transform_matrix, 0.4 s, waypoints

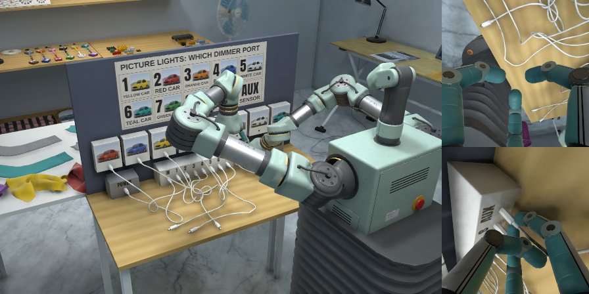R 625 39 37, 62 15 -77, -78 19 -59, 15, tips 0 28 101, 9 2 148, -9 2 148. L 420 257 228, 0 0 -100, 100 8 0, 28, tips 0 22 132, 19 -11 133, -19 -11 133. Base. Camera -650 927 924, 76 -46 -47, -51 -86 0
right matrix: -0.056 -0.783 0.619 0.625 -0.970 0.189 0.151 0.039 -0.236 -0.592 -0.770 0.037; gripper: 0.015; thumb: 0.000 0.028 0.101; index: 0.009 0.002 0.148; middle: -0.009 0.002 0.148
left matrix: -0.085 0.996 -0.002 0.420 0.996 0.085 0.003 0.257 0.003 -0.002 -1.000 0.228; gripper: 0.028; thumb: 0.000 0.022 0.132; index: 0.019 -0.011 0.133; middle: -0.019 -0.011 0.133
base: 0.000 0.000 0.000

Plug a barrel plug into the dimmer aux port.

right matrix: -0.062 -0.774 0.630 0.632 -0.969 0.197 0.146 0.037 -0.238 -0.602 -0.762 0.039; gripper: 0.001; index: -0.001 -0.003 0.142; middle: 0.001 -0.004 0.142
left matrix: -0.082 0.997 -0.002 0.421 0.997 0.082 0.007 0.257 0.007 -0.002 -1.000 0.228; gripper: 0.029; thumb: 0.000 0.023 0.133; middle: -0.019 -0.011 0.132
base: 0.000 -0.001 0.000
